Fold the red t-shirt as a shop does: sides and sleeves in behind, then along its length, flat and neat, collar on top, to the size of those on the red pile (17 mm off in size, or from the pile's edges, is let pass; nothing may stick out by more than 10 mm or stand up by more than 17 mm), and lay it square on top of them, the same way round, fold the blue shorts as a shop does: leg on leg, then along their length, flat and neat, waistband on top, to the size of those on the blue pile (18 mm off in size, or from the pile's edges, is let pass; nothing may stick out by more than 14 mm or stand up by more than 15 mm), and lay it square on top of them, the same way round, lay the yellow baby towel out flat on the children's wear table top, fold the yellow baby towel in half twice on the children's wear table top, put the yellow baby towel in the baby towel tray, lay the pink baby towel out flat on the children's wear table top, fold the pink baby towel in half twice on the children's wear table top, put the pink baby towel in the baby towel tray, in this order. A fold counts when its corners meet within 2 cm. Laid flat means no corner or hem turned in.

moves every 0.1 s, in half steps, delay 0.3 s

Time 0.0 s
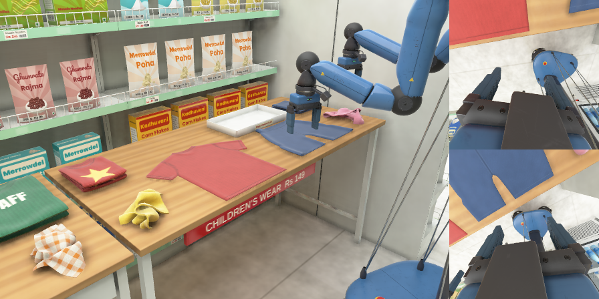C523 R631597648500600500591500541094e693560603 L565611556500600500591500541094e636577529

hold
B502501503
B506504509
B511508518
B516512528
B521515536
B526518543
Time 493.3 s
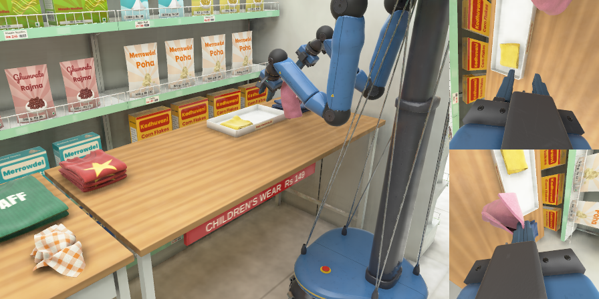C523 R580588693456578545446437556003e661599651 L542607653487581558559553439040e598600570

hold
hold
hold
hold
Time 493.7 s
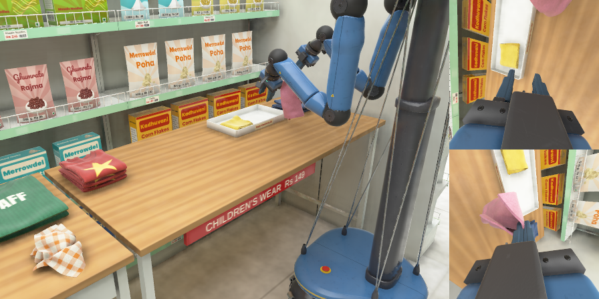C523 R580588693456578545446437556003e661599651 L542607653487581558559553439040e598600570

hold
hold
hold
hold
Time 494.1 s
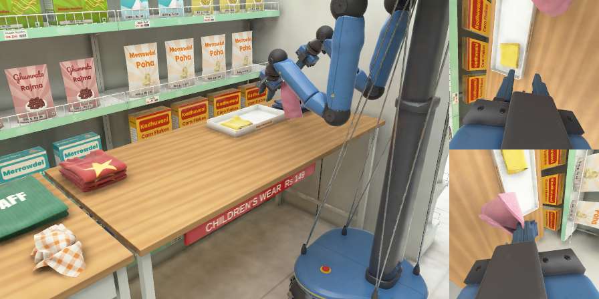C523 R580588693456578545446437556003e661599651 L542607653487581558559553439040e598600570

hold
hold
hold
hold
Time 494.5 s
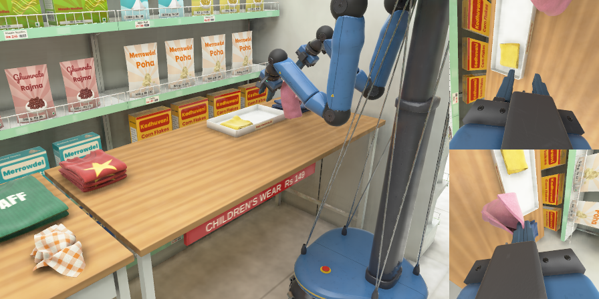C523 R580588693456578545446437556003e661599651 L542607653487581558559553439040e598600570

hold
hold
hold
hold
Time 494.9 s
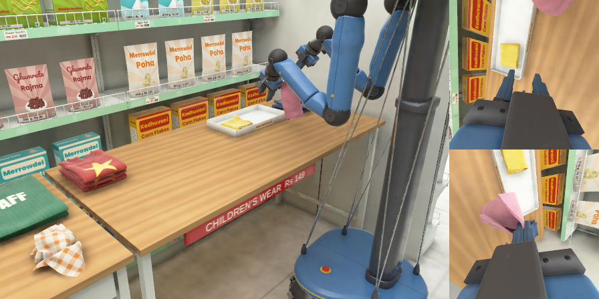C523 R580588693456578545446437556003e661599651 L542607653487581558559553439040e598600570

hold
hold
hold
hold
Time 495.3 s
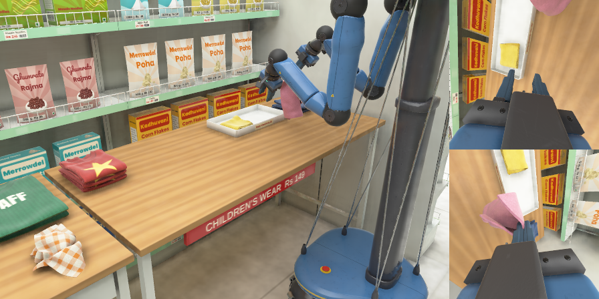C523 R580588693456578545446437556003e661599651 L542607653487581558559553439040e598600570

hold
hold
hold
hold
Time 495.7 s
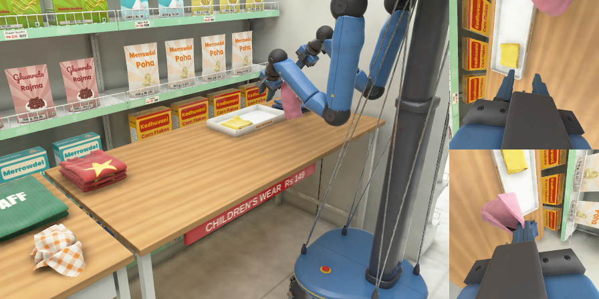C523 R580588693456578545446437556003e661599651 L542607653487581558559553439040e598600570

hold
hold
hold
L508496501504498499500
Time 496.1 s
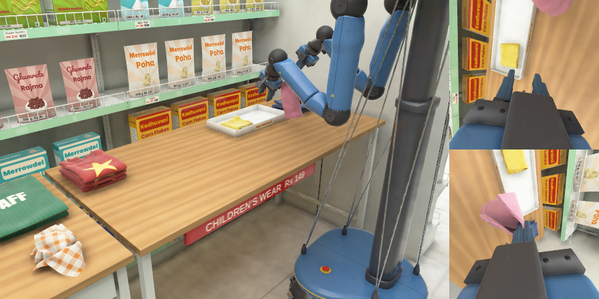C523 R580588693456578545446437556003e661599651 L542607653487581558559553439040e598600570

L516490503509496499500
L520488504510496501500
L522488503512496502500
L525486506515496501500
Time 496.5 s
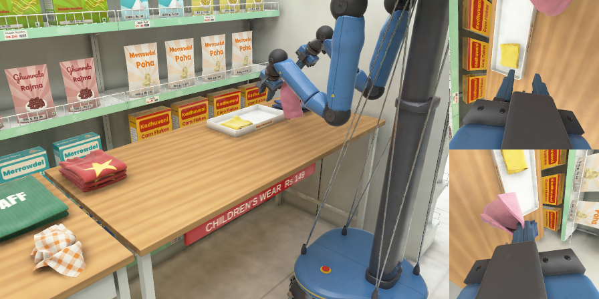C523 R580588693456578545446437556003e661599651 L543606654487579559560554441040e599600569

L527486507517496499500
L527484507517496499500
L528484510516494501500
L530484512518494502500
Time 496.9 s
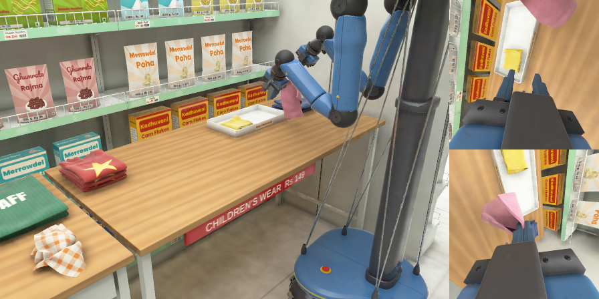C523 R581588693456578545446437556003e661599651 L549603655484573567561560449040e604600562

L532484513521494501500
L532484513521494501500
L531482515521494501500
L530484517521494501500
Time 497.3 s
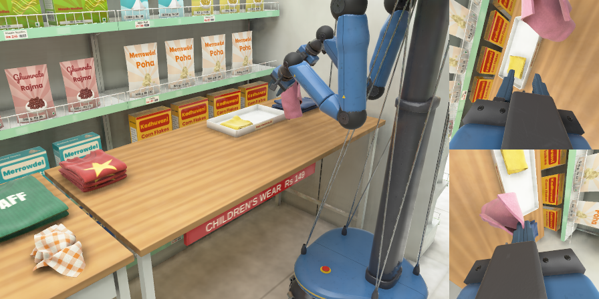C523 R580588693456578545446437556003e661599651 L555600657481563575563567460040e609598554

L530486518519494500500
L528488518519492500500
R500498500500502500500 L526488517521492501500
L526488517521494501500
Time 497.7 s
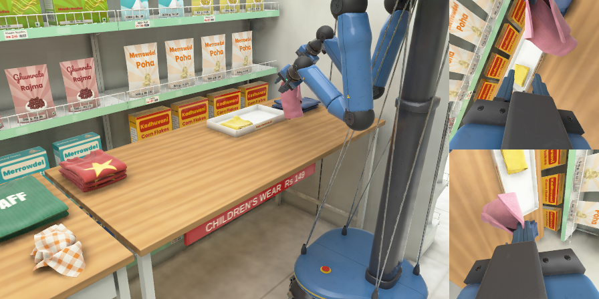C523 R581588693456578545446437556003e661599651 L563596661476549584565572476040e610596545

L526488517521494501496
L523490518519494500500
L521490518517496499500
L520492515516496501506
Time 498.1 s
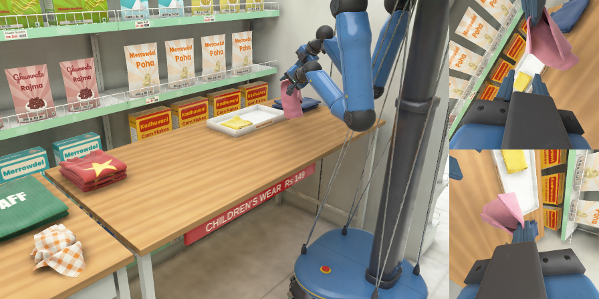C523 R581588693456578545446437556003e660599651 L568594665471537588565575489040e607594539

L518494515515496501500
L515494511513496500500
L511494510511496499500
L508496507506498500500
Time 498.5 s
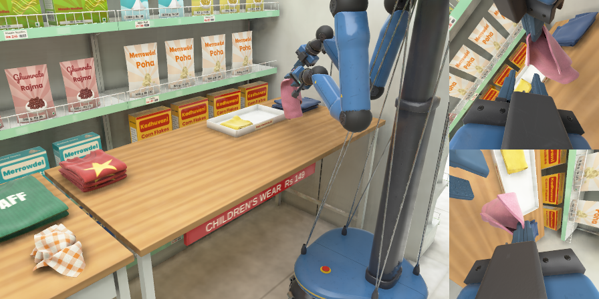C523 R580588693456578545446437556003e660599651 L572592668468525591565576502036e602594538

L504500501
hold
hold
hold
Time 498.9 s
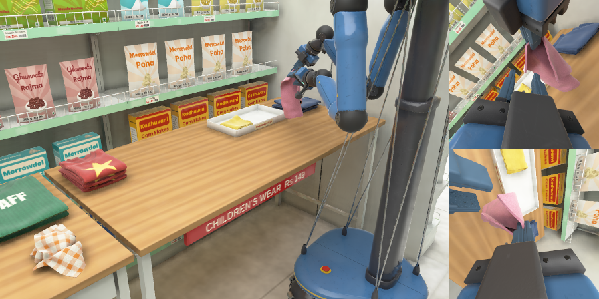C523 R580588693456578545446437556003e660599651 L575591670466519592565576508036e600594538

L497500508
L494502513501500498500
L492504518
L492504523501500498496
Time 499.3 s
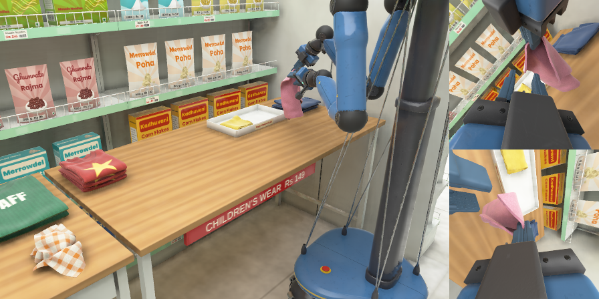C523 R580588693456578545446437556003e660599651 L575591670466519592565576508036e600595539

L492504525
L492504525501500498500
L492506525501498496500
L491504527
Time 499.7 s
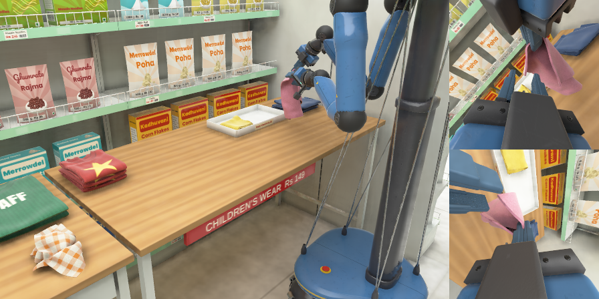C523 R580588693456578545446437556003e660599651 L573592675466519592566574509036e601596544

L492506525501500498500
L494504523501500498496
L494504519501500498500
L495502515501500498500
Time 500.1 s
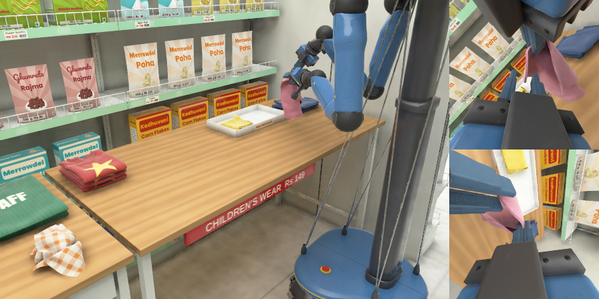C523 R580588693456578545446437556003e660599651 L571593681466519592567573510032e600598550

L497502508
hold
hold
L500500500500500500488
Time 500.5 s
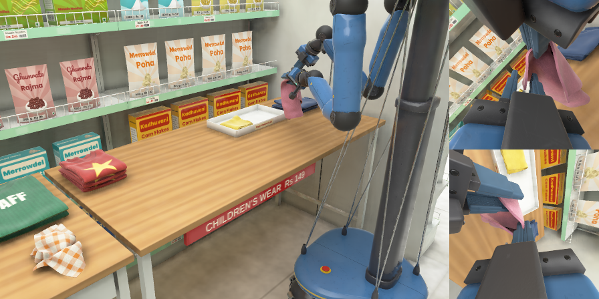C523 R580588693456578545446437556003e660599651 L570594685466519592568572510028e600599553

L500500500
hold
hold
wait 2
L500498500500500500491
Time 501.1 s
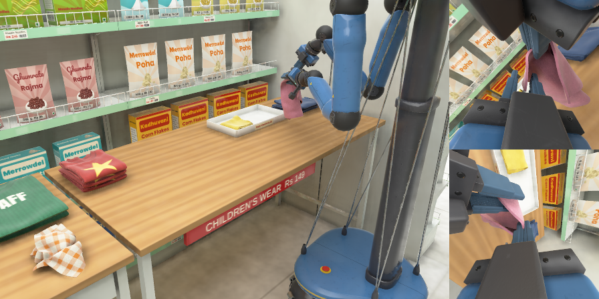C523 R580588693456578545446437556003e660599651 L570594685466519592568572510016e600599553

hold
hold
hold
hold
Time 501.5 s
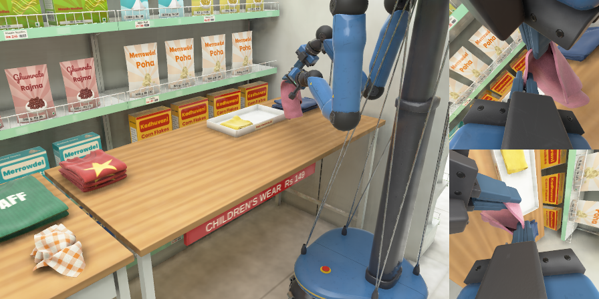C523 R580588693456578545446437556003e660599651 L570594685466519592568572510007e600599553

hold
hold
hold
hold
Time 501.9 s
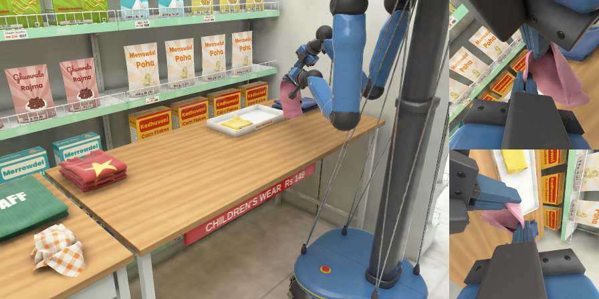C523 R580588693456578545446437556003e660599651 L570594685466519592568572510007e600599553

hold
hold
hold
hold
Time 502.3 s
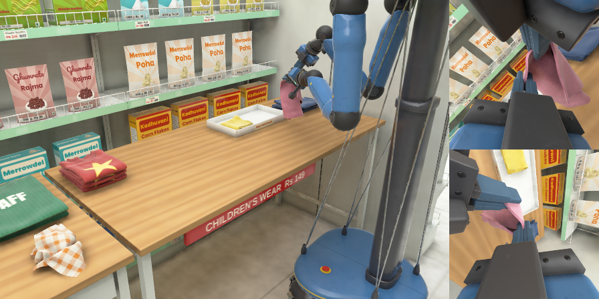C523 R580588693456578545446437556003e660599651 L570594685466519592568572510007e600599553

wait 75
R500500500500500500515
R500500500500500500512
hold
hold
hold
hold
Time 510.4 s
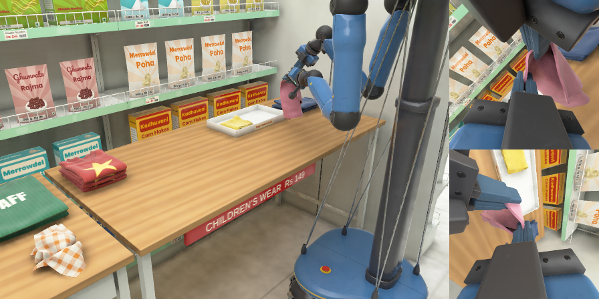C523 R580588693457578545446438556007e660599651 L570594685466519592568572510007e600599553

R500500500500500500515
hold
hold
hold
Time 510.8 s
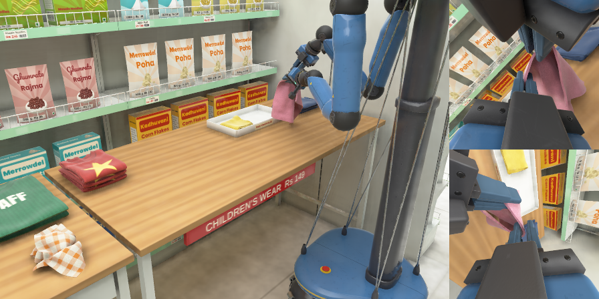C523 R580588693456578545446437556015e660599651 L570594685466519592568572510007e600599553

hold
hold
R503498499500500500506
hold
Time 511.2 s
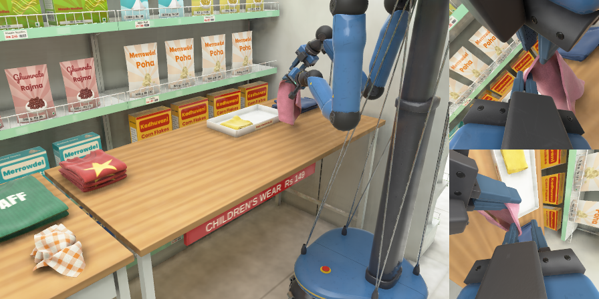C523 R580588693456578545446437556030e660599651 L570594685466519592568572510007e600599553

hold
R503498505
R507498511
R512498515499498502500
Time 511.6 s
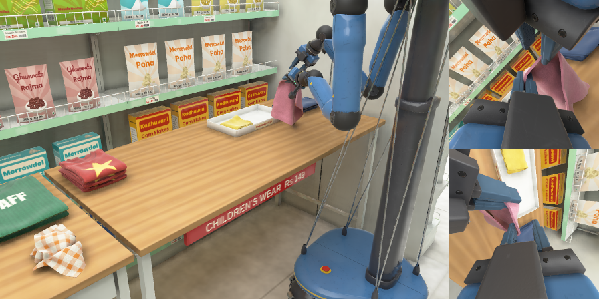C523 R581588693456578545446437556036e660599651 L570594685466519592568572510007e600599553

R514498515
R514498515 L499498497496500501500
R515498513499498502500 L496494494493500502500
R515498513 L492492493491500503500
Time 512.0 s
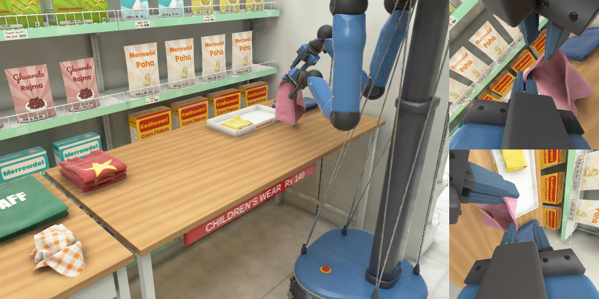C523 R583588696455578544446437556036e662600651 L570594685466519592568572510007e600599553

R515498513497498501500 L492492493491500503500
R515500513497498503500 L492490493488500504500
R513504513498496506500 L490490492486500504500
R515508511498494506500 L490490492486502504500
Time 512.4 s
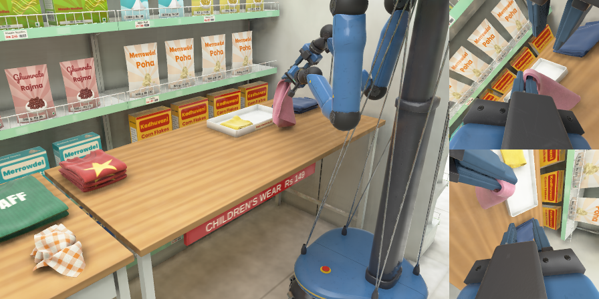C523 R586587699454578543446437556036e664600651 L568592683466525591567574505007e600599554

R518510510498494506500 L491490490485502506500
R516514510497494508500 L489488490485500506500
R514518509497494508500 L489488490484500505500
R515520507497494508500 L489488490484500505500
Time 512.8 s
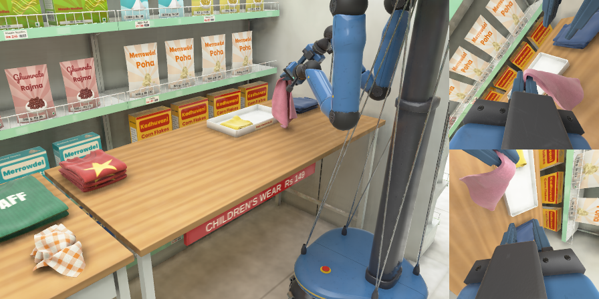C523 R589589702449577539446436555036e669600650 L566590682466533588564577496007e600599557

R513520504497494508500 L489486490484500505500
R509520503497494508500 L487488489482500504500
R506520500496492507500 L487486489482500504500
R505520497496492507500 L487486487481502506500
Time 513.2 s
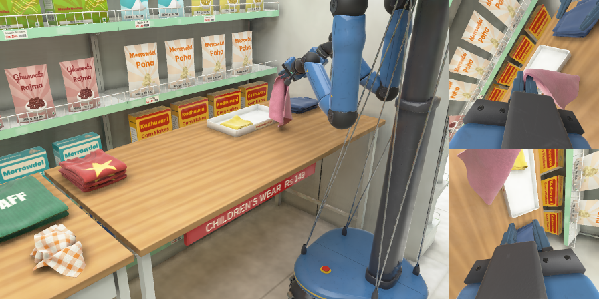C523 R593594703442574534448434554036e676600645 L563587679464544582561578485007e600600561

R505518497497494508500 L485486489481502506500
R504518495497494508500 L487486489482500504500
R504516495497494508500 L487486489484500505500
R504516495496494507500 L487486489484500505500
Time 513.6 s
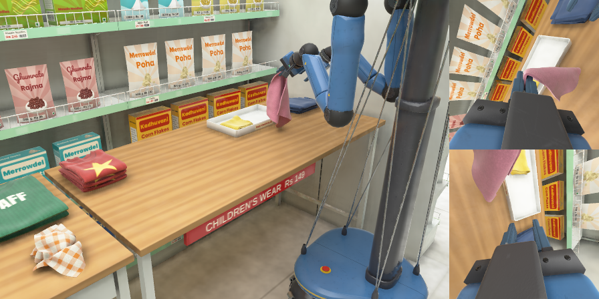C523 R594598703436571529449432553036e681600640 L560584676463554576557578473007e598600569

R502518494496494507500 L487488489484500505500
R502518494498494506500 L489488490484500505500
R503516492498494506500 L490488492484500505500
R503514492496494505500 L490490492485500506500
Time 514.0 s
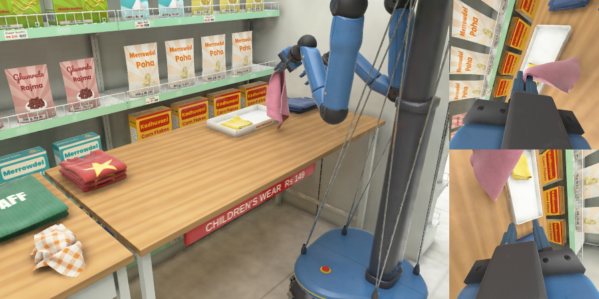C523 R594602702431569524450431552036e684599636 L557582674461560569554576464007e596600576

R501514492498494506500 L492490491486502504500
R499514491499496504500 L492490491489502502500
R500512494499496504500 L492490493491500503500
R500510494499496504500 L492492493491500503500
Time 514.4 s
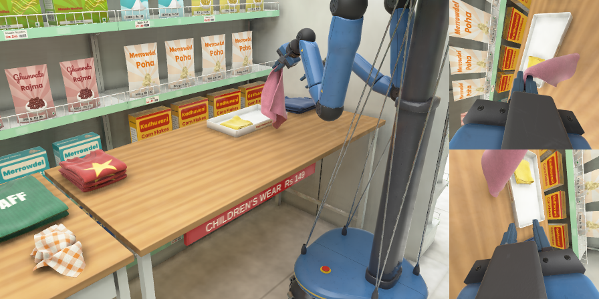C523 R595606700427566519450430551036e686598633 L555579672459567562551573455007e594599583

R500510494497498503500 L493494496491500503500
R499506496
L500498500
R501500498500498500500
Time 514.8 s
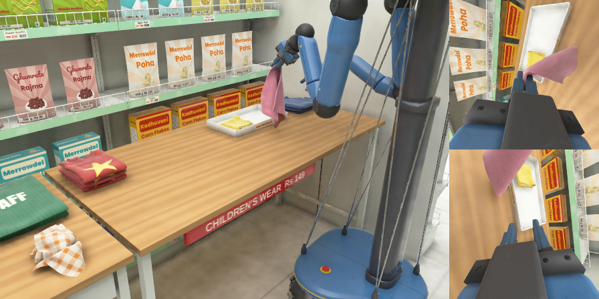C523 R595608699425564517451430551036e687598631 L553578671457570557549571450007e593598588

hold
hold
hold
hold
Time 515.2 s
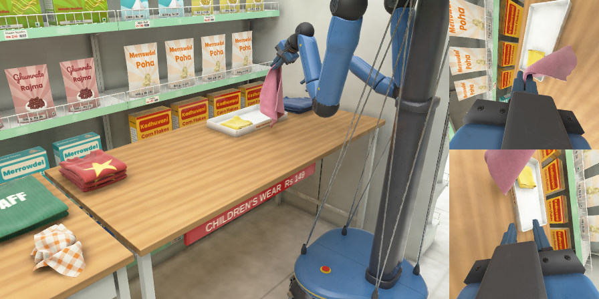C523 R595608698425564516450430551036e687598631 L553578671457570557549571450007e592598589

hold
hold
hold
hold
